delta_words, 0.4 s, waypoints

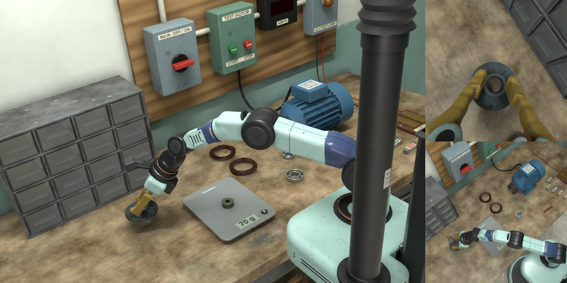R -262 689 898, -61 79 9, 14 0 99, 34. Camera 758, -5 50 86, 99 11 0

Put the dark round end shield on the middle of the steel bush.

R right 153 up 31 away 19 cw 12 close 34
